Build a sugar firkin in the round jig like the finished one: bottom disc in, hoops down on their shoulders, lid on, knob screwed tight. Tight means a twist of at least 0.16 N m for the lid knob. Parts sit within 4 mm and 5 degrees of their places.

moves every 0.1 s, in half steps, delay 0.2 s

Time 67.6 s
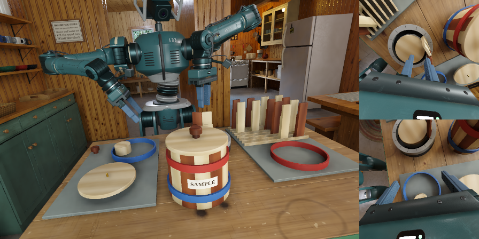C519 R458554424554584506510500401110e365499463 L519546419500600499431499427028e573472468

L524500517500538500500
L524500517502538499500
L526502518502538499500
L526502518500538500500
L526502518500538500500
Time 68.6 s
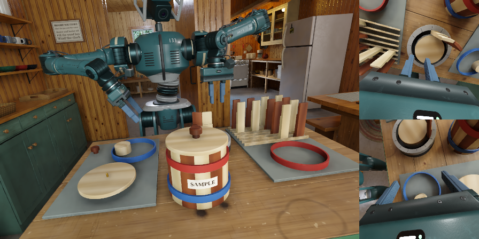C519 R458554424554584506510500401110e365499463 L532547428499600499400499490028e586475478

L526500516500538500500
L524500517500538500500
L526500518500538500500
L524500520500538500500
L524500520500538500500
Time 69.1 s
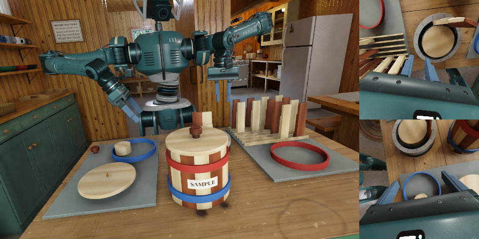C519 R458554424554584506510500401110e365499463 L539547433499600499403500526028e592476484

L526502518502538499500e516502526
Re500496500 L527502520502538499500
L525500521500538500500
L525500521500538500500
L524504520500538500500
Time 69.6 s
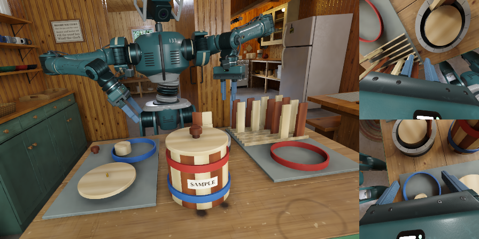C519 R458554424554584506510500401110e365499463 L546547438500600500419500558028e597478491

L524502517500536500500
L526502518500538500500
L526500518500538500500
L524500517499538498500
L524500517500538497500
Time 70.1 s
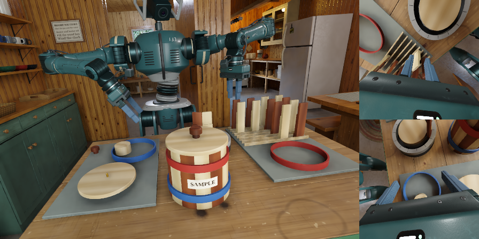C519 R458554424554584506510500401110e365499463 L553548444499600500447500585028e603481501

L526502518502538499500
L523504518500536500500
L520520518500532500500
L518536514500526500500
L510546507500516500500
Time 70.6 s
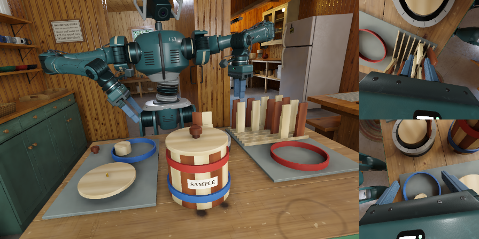C519 R458554424554584506510500401110e365499463 L559548448500600500476500597028e606484507

L502546503
L500540500
L500532500
L500524500
L500516500
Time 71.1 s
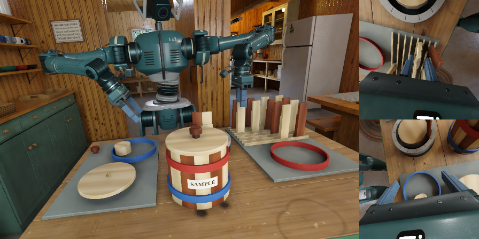C519 R458554424554584506510500401110e365499463 L561559451500600500489500599028e607487508

L500508500
hold
hold
L500500500500500500472
hold
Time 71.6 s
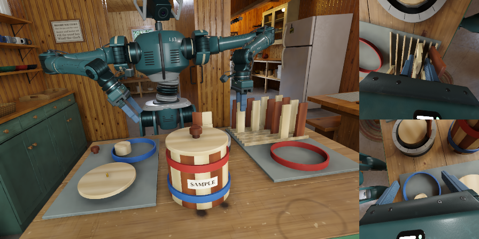C519 R458554424554584506510500401110e365499463 L561563451500600500488500599028e607488508

hold
hold
hold
hold
hold
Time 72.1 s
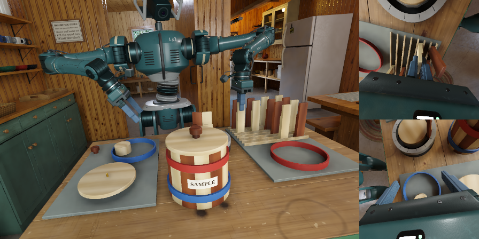C519 R458554424554584506510500401110e365499463 L561563451500600500488500599008e607488508

hold
L500494500
L501488502
L502480499
L502476499
L499468498
L496460498500498500500e498484501
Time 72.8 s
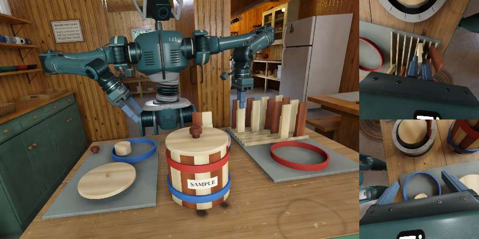C519 R458554424554584506510500401110e365499463 L561560450500600500489500599008e607488508

L484452499500486500500
L472450498500476500500
L463466497502468499500
L461484494502464499500
L460496492500462500500
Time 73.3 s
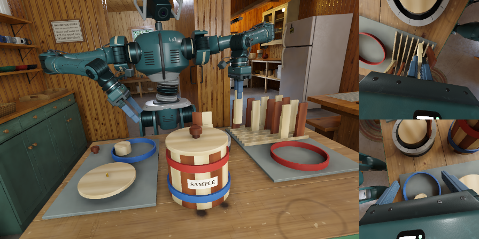C519 R458554424554584506510500401110e365499463 L557548450500600500476500597008e606484508

L460500489500462503500e482484468
L460500489500462503500
L462498485500462500500
L461500484500462500500
L461502484500462500500
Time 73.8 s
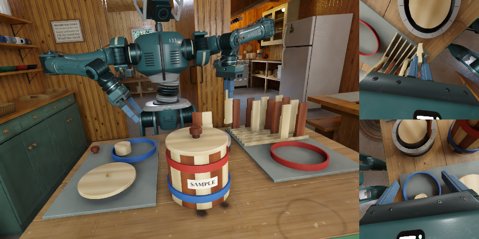C519 R458554424554584506510500401110e365500463 L546547447500600500444500583008e602480499

L461500484500462500500
L462500485500464500500
L463500482498464501500e474486467
L463498482498462501500
L463500482500462500500
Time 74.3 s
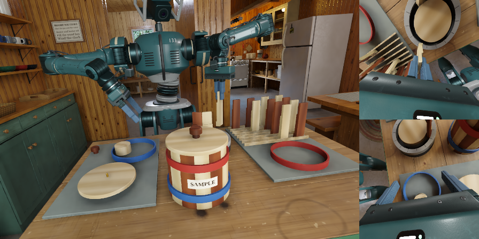C519 R458554424554584506510500401110e365499463 L536548443500600500419500559008e596478489

L461502484500462500500
L460502482500462500500
L460500482500462500500
L462500481500462500500
L462500481498462501500e466488473
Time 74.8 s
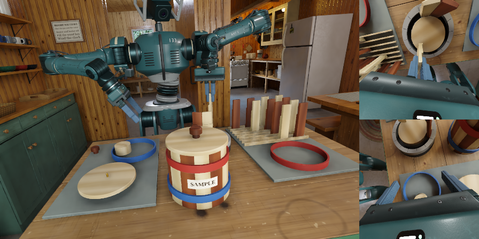C519 R458554424554584506510500401110e365499463 L526548438500600500404500527008e588475480

L463502482498462501500
L463500482500462500500
L461502484500464500500
L460500482500464500500
L462500481498462501500
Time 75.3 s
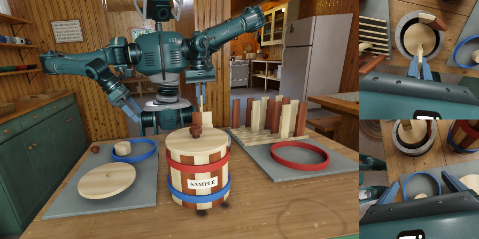C519 R458554424554584506510500401110e365499463 L516548433500600500400500492008e578473472

L463500480498462501500
L466500480500462500500e463492480
L466500477501462502500
L468500473498462501500
L472500471498464501500
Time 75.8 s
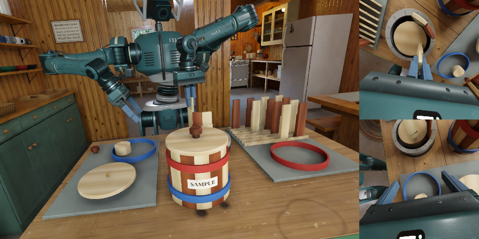C519 R458554424554584506510500401110e365499463 L505548428500600500411500454008e567472465

L476500470498466501500
L485502469501468502500
L503506470501478502500
L517508473
L519514482
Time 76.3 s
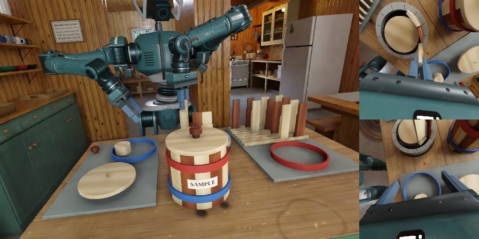C519 R458554424554584506510500401110e365499463 L500548421499600500427499431008e560473461

L512516489499500498500e499502498
L506514495
L502510499
L500508500
hold
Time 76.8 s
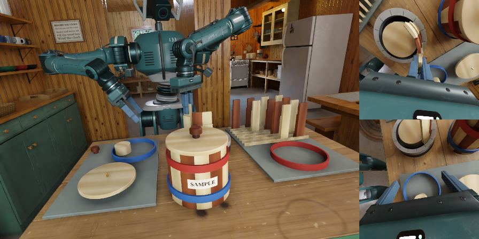C519 R458554424554584506510500401110e365499463 L504552417500600500429499430008e560475461

L500500500
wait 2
L502500499
hold
L504500499
L506500501
hold
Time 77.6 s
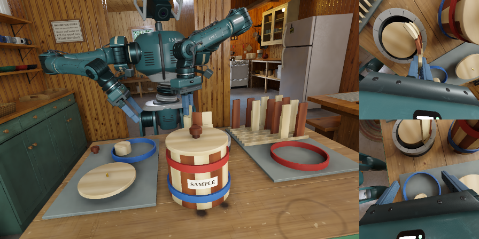C519 R458554424554584506510500401110e365499463 L504553417500600499428499430008e560475461

L503502500
L501506502
L501508502
L500510500
L500512497
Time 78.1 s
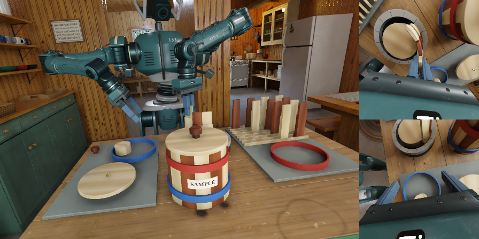C519 R458554424554584506510500401110e365499463 L505553417500600500429499430008e561475461

L499514498
L500514500
L500512500
L500510500
L502508499
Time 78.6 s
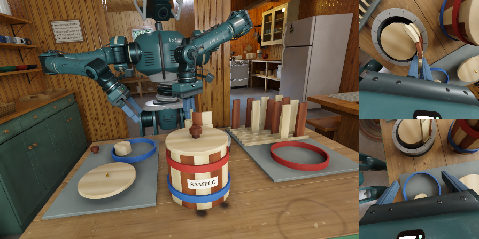C519 R458554424554584506510500401110e365499463 L505557417500600500428499430008e561477460

L502506499
hold
hold
hold
L500500500500500500520
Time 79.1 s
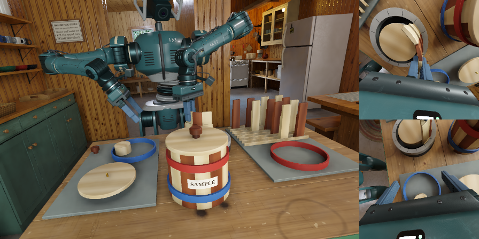C519 R458554424554584506510500401110e365499463 L505559417500600500428499430008e561478460

hold
hold
hold
hold
hold
hold
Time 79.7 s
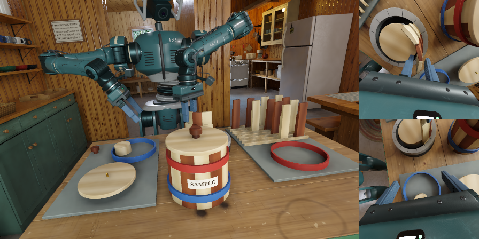C519 R458554424554584506510500401110e365499463 L505559417500600500428499430028e561478460

hold
L500494500
L500486500
L500478500
L500470500
L501456502
L505446504501504502500e507470513
L515460511500518500500
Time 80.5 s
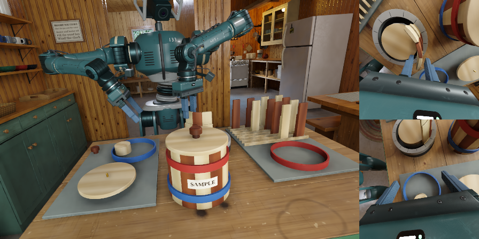C519 R458554424554584506510500401110e365499463 L505554417500600500428499430028e561476461

L526480523500532500500
L533494528500538500500
L535500529500538500500
L534500527500538500500
L533500528500538500500
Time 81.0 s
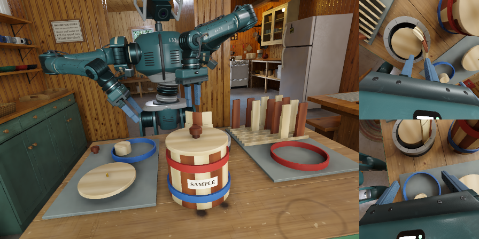C519 R458554424554584506510500401110e365499463 L510546421499600499416499445028e568472465

L533500528502538499500
L533500528502538499500e532498524
L534500527500538500500
L534502527500538500500
L533502528500538500500
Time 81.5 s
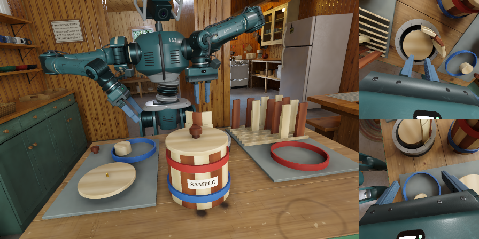C519 R458554424554584506510500401110e365499463 L519546428499600500402499478028e578473471

L533502528500538500500
L533502528500538500500
L533502528502536499500
L534502527502536499500e527502530
L534502527500538500500
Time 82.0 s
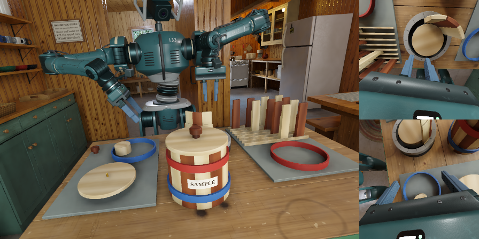C519 R458554424554584506510500401110e365499463 L527546436499600500401499514028e587475479

L533504528500538500500
L533504528500538500500
L533502528500538500500
L533502525500538500500
L532500527500538500500
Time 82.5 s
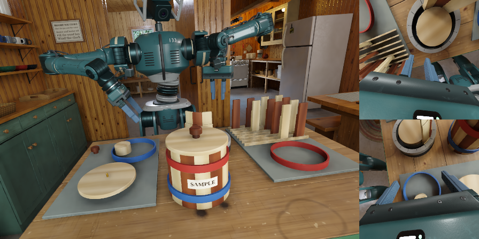C519 R458554424554584506510500401110e365499463 L536547443499600500412499547028e595477488

L533500528500538497500
L534500530499538498500
L534500530500538500500e522508544
L533500528500538500500
L532500527502538499500
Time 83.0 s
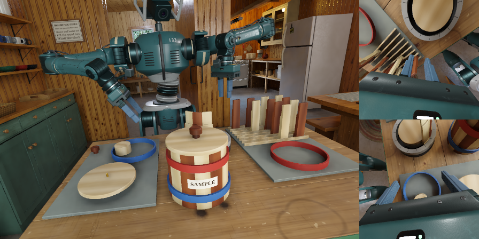C519 R458554424554584506510500401110e365499463 L546547451499600500437500577028e603481502

L534502527502538499500
L534502527500538500500
L534502527500538500500
L532504527500536500500
L525520521500530500500
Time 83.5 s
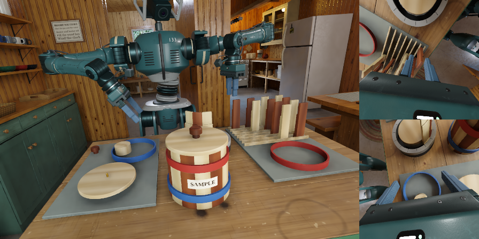C519 R458554424554584506510500401110e365499463 L555547459499600500468500595028e608486514

L519538516500524500500
L511546509499514498500
L502544503
L500538500
L500532500
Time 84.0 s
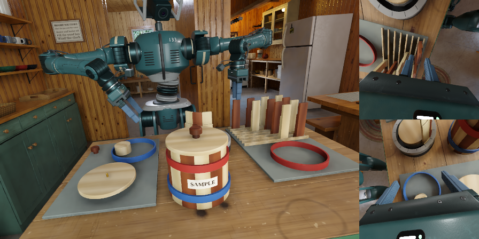C519 R458554424554584506510500401110e365499463 L560554463499600500489500599028e609490520

L501524502
L500516500
L500508500
hold
hold
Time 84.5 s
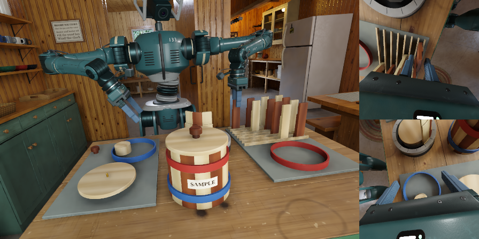C519 R458554424554584506510500401110e365499463 L560562463500600500489500599028e609491519

L500500500500500500472
hold
hold
hold
hold
hold
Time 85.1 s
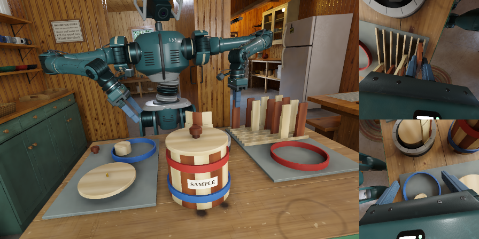C519 R458554424554584506510500401110e365499463 L560562463500600500489500599009e609491518

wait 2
L500494500
L500488500
L500482500
L500476500
L500466500
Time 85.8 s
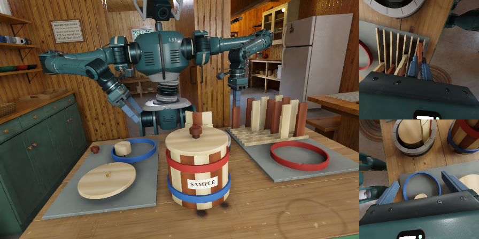C519 R458554424554584506510500401110e365499463 L560561463500600500489500599008e609491519

L497456500500498500500
L483450497500488500500
L468452496500476500500e493472473
L455470496503468500500
L448490493501464502500
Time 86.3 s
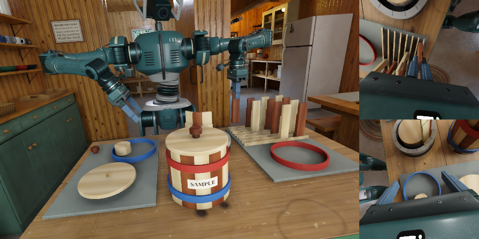C519 R458554424554584506510500401110e365499463 L559551463500600499485500599008e609490519

L446500487500462500500
L447500484500460500500
L447500481500460500500e473474443
L449500477500462500500
L450498475500462500500
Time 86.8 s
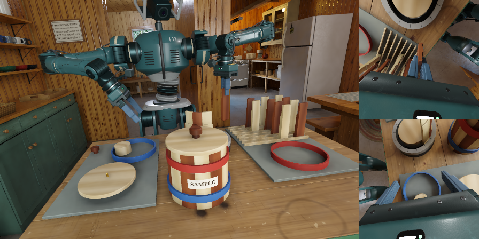C519 R458554424554584506510500401110e365499463 L545547460500600500453500588008e605483505

L451498473498462501500
L451500473498462501500
L451500473501460502500
L450500475501462502500
L451500476498462501500e459482453
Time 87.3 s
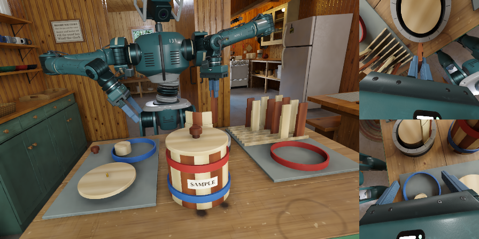C519 R458554424554584506510500401110e365500463 L531547453500600500423500564008e594476487

L451500476497462500500
L451498476500462500500
L451500476500462500500
L452498475500462500500
L452500475498462501500
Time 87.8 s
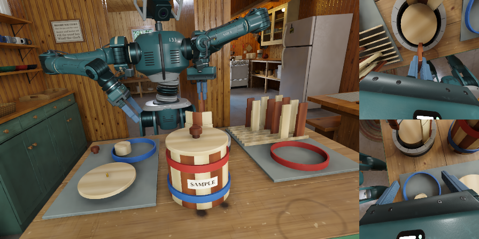C519 R458554424554584506510500401110e365499463 L519547447500600500407500536008e585473477

L453500472498462501500e453490470
L453502470500462500500
L457502467500462500500
L459502463500462500500
L464500460498462501500
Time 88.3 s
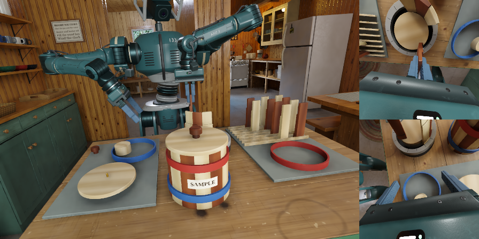C519 R458554424554584506510500401110e365499463 L506547440500600500400500501008e572471468

L474500460498468501500
L484502460500476500500
L498506462500486500500
L505510466
L508514477
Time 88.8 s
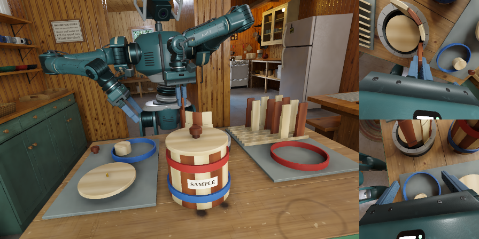C519 R458554424554584506510500401110e365499463 L498548430500600500404500471008e562473462

L505518486500500500500e495504496
L503516493
L500512497
hold
hold
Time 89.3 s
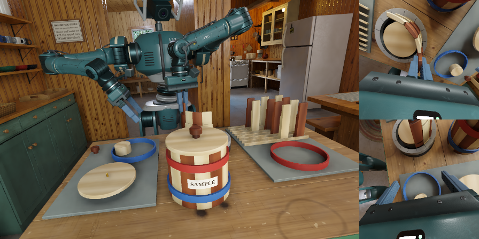C519 R458554424554584506510500401110e365499463 L499551424500600500405500468008e561475461

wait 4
L501500502
L503500500
L506500501498500501500
L503502500
L500506500
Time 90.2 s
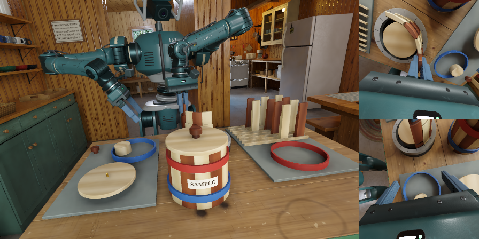C519 R458554424554584506510500401110e365499463 L500552424500600500405500468008e561475461

L500508500
L500508500
L501510502
L500510503
L500512500
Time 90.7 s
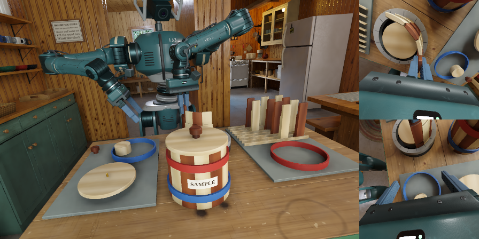C519 R458554424554584506510500401110e365499463 L500554424500600500405500468008e562476461

L499512498
L499512498
L499510498
L500506500
L500504500
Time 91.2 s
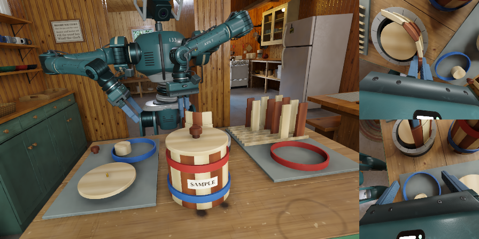C519 R458554424554584506510500401110e365499463 L500557424500600500405500468008e561478460

hold
hold
hold
L501500502500500500520
hold
L500500500
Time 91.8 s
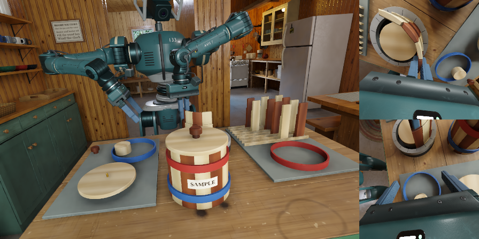C519 R458554424554584506510500401110e365499463 L500558424500600500405500468008e561478460

hold
hold
hold
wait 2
L500494500
L500486500
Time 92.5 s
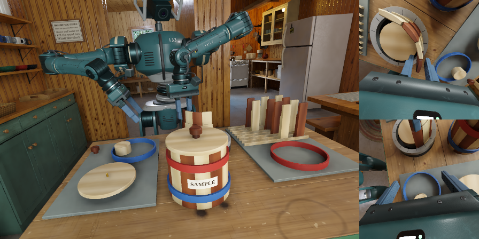C519 R458554424554584506510500401110e365499463 L500558424500600500405500468028e561478460

L500478500
L500470500
L502456499
L506448501500504500500e507472513
L527460510500516500500
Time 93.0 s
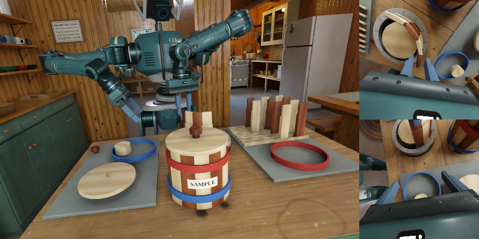C519 R458554424554584506510500401110e365499463 L500553424500600500405500468028e562477461

L550478518502530499500
L561494520500538500500
L561502520500538500500
L558504522502538499500
L556502523502538499500e549502534
